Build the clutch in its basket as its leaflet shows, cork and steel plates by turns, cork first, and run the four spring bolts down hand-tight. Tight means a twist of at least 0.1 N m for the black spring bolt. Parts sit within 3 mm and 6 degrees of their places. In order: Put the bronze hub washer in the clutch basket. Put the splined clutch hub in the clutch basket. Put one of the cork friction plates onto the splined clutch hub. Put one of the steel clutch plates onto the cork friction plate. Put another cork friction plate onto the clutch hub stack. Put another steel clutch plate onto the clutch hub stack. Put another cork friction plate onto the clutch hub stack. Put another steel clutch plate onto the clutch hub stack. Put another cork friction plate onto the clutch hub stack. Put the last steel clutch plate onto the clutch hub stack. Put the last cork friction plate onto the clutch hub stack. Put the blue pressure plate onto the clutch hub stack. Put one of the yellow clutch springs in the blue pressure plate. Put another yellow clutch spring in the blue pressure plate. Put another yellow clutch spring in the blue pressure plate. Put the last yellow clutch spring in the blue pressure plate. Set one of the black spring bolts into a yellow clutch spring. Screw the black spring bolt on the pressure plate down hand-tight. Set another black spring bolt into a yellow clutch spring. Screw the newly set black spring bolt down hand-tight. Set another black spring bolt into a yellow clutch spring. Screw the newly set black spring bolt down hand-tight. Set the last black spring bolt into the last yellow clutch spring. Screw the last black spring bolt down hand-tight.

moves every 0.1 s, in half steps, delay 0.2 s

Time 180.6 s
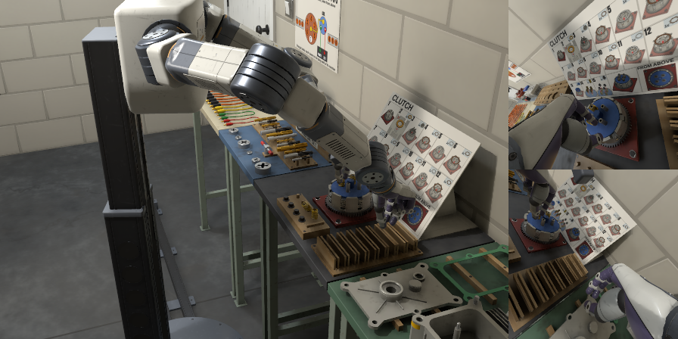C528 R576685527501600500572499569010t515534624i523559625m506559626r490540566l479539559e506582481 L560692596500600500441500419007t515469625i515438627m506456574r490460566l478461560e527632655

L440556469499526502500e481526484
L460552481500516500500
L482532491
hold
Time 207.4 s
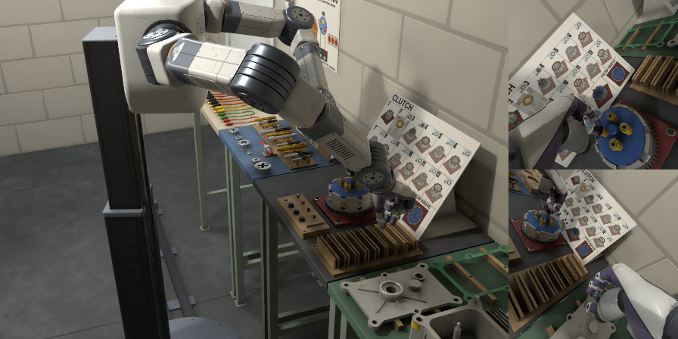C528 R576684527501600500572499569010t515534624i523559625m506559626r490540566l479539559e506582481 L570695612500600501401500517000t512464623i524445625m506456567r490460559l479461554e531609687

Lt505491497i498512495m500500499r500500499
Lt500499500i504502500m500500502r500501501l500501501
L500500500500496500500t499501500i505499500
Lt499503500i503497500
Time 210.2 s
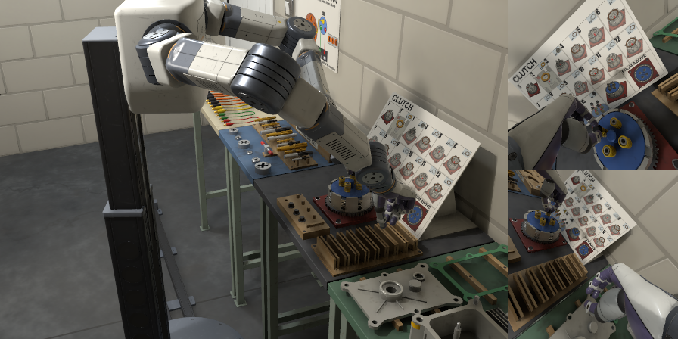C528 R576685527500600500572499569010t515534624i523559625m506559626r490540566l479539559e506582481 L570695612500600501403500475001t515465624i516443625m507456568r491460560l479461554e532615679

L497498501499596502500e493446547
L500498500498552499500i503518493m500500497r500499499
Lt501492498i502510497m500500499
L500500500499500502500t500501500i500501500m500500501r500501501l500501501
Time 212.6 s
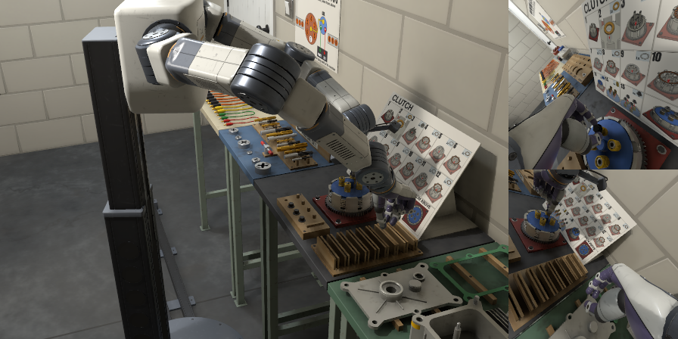C528 R576685527501600500572499569010t515534624i523559625m506559626r490540566l479539559e506582481 L570695612500600499501499400003t515467624i515440626m507457574r490460566l479461559e529628655

L500500500500548500500t501491497i502511496m500500498r500500498l500499499e509484531
L501500498500590500500t502484494i503517493m500500497r500500497l500500497
L500500500500616500500t502482493i503519492m500500497
L500500500500622500500i503519492m500500497r500500497l501500497e510458585
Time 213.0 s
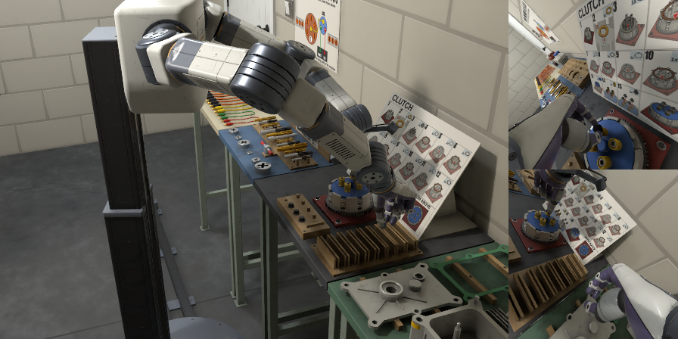C528 R576684527501600500572499569010t515534624i523559625m506559626r490540566l479539559e506582481 L570695612500600500491500400002t515466624i516441625m507457574r490460565l479461559e529627656

L500500500500624500500m500500497r500500497
L500498500500622500500t501482494m500500497l501499498e502446590
L498498499498620499500m500500497r500499497l500500498
L499498497498620499500e491444585
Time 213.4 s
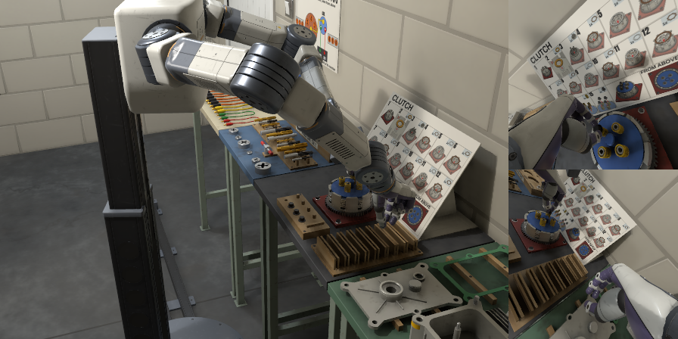C528 R576684528501600500572499569010t515534624i523559625m506559626r490540566l479539559e506582481 L570695612500600500415500447000t515464624i516442625m507456569r490460561l479461555e532619672

L498500499500622500500m500500497r500499497l500500498
L498498499500616500500e491440558
L498498499497576501500t502482493m500500497r500499498l500499498
L501498498497532501500t502487495i503514495l500499499
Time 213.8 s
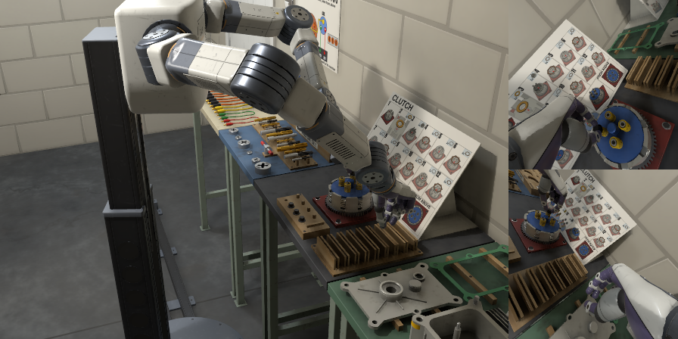C528 R576684528501600500572499569010t515534624i523559625m506559626r490540566l479539559e506582481 L570695612500600501403500526000t515464624i516442625m507456566r490459558l479461553e530609689

Lt501496499i501505499m500500501r500500501l500500501
Lt500501500i500499500
L498500499t500503500i499497500
L500500500500490500500t500505500i499495500
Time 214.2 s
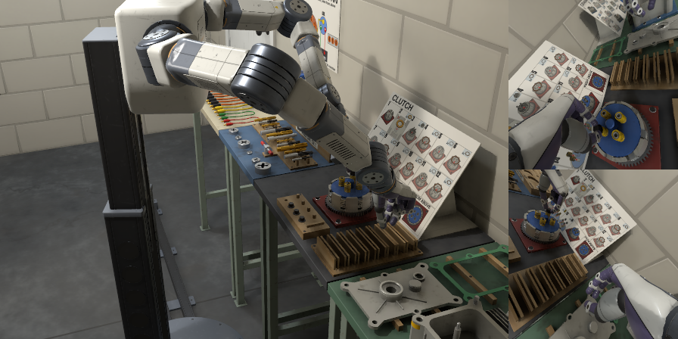C528 R576685527500600500572499569010t515534624i523559625m506559626r490540566l479539559e506582481 L570695612500600500412500548001t515465624i516441626m507456565r490459557l478460552e530604693

L500500500500452500500t500506500i499494500m500500502r500500502l501501502
L501502498500410500500r500500504l500501504e506548459
L498502499499386502500i500498500m500502504r500501503l500501503
L501500498500378500500m499502504r500500502l500500502e513550419
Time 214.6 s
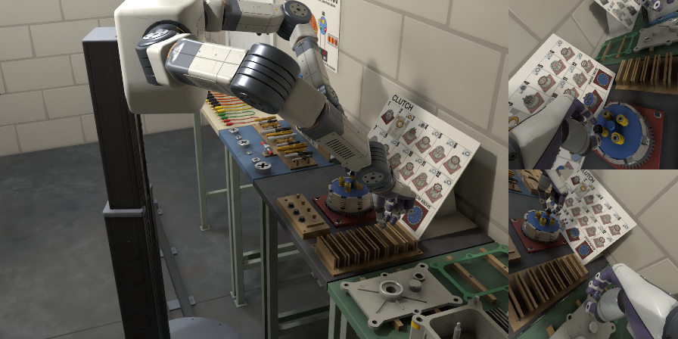C528 R576684527501600500572499569010t515534624i523559625m506559626r490540566l479539559e506582481 L570695612500600500405500530009t515470624i515435626m507456567r490459559l479461554e530606692

L500500500502376501500m499501504r500500502l501500502
L500500500502378501500r500500502e506548408
L500500500502378501500m500499502r500500502
L500500500502376501500t500496500i500506500m500498503r500500503l500500502
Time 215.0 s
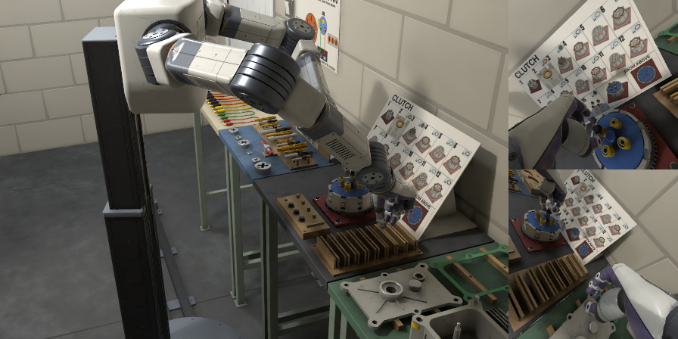C528 R576685527501600500572499569010t515534624i523559625m506559626r490540566l479539559e506582481 L570695612500600499413499451011t515472624i515434626m506458571r490459563l479461557e531616679

L499500502502376501500e491542406
L497502501502384501500i500506500
L498502499502422501500t500497501i500505500
L497502501502466501500t500497501
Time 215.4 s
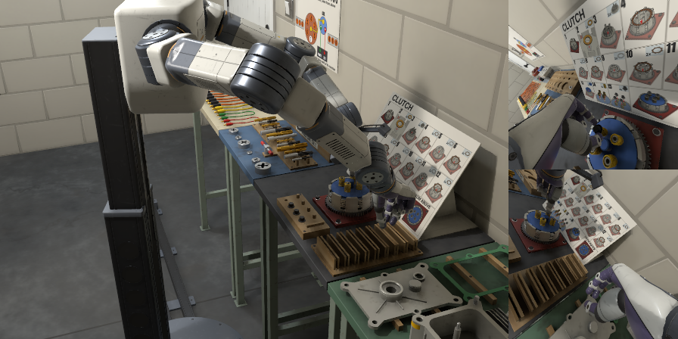C528 R576684527501600500572499569010t515534624i523559625m506559626r490540566l479539559e506582481 L570695612501600499478499403006t515469624i515439626m506456574r490459566l479461560e530626662

Lt500496500i500501499
L500500500500508500500i501506498
L501500498500546500500t500496499i500503499e508486526
L501500498500590500500
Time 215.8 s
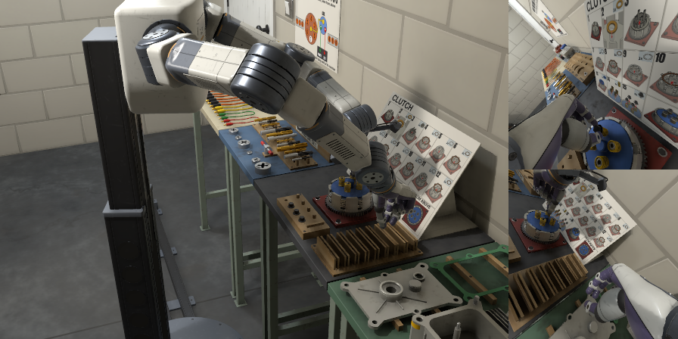C528 R576684527501600500572499569010t515534624i523559625m506559626r490540566l479539559e506582481 L570695612500600499502499400003t515466625i516441626m506456574r490459566l479461560e529628655

L500500500500616500500t501490497i502509497m500501498r500500499l500499499e513464580
L499500502500622500500t501485495i503516494m500500497r500500497l501500497
L499500502500622500500t501485495i503517494e507452590
L500500500500622500500t501485495m500500497r500500497l501500497
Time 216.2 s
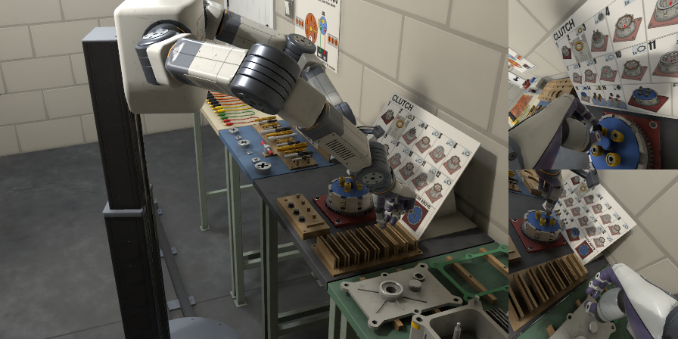C528 R576684527501600500572499569010t515534624i523559625m506559626r490540566l479539559e506582481 L570695612500600500445500417001t515465625i516441626m506456574r490459566l479461559e531624664

L500498500500622500500t501484494m500500497r500500497l501500497e495446590
L498500499498622499500m500500497
L498500499498622499500t501485495i502515495m500500497r500500497l500500498e489440577
L498498499498614499500t502487496i502514495m500500497r499500497l500500498
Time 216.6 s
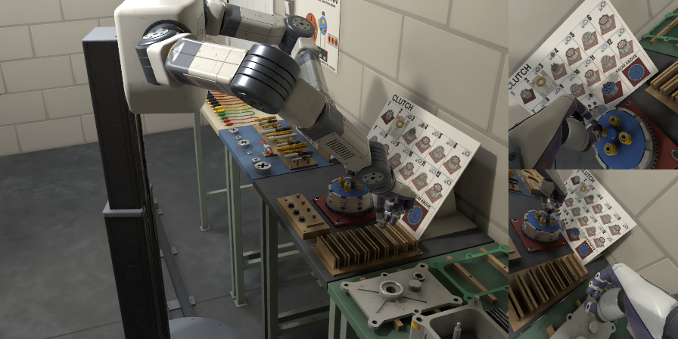C528 R576684527500600500572499569010t515534624i523559625m506559626r490540566l479539559e506582481 L570695612500600501401500485000t515464624i516441626m506456570r491460562l480461555e531615681

L500498500500576500500
Lt502491497i502511496m500500498r500500498
Lt500497499i501504499m500500501r500500501
Lt500501500i500499500l500500501
